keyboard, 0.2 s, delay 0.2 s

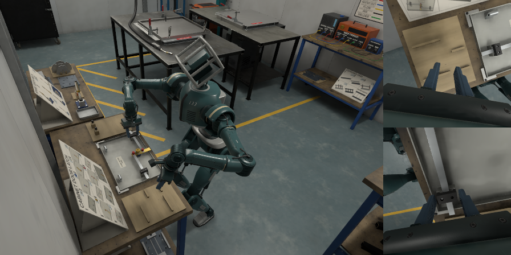R -305 1008 1197, 0 100 0, -85 0 -52, 48. L -97 916 748, -39 92 -1, -3 0 100, 30. Base. Camera 1055, 3 62 79, 100 -5 0

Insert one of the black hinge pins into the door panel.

R> a3 r10 w1 k1 e1 z7
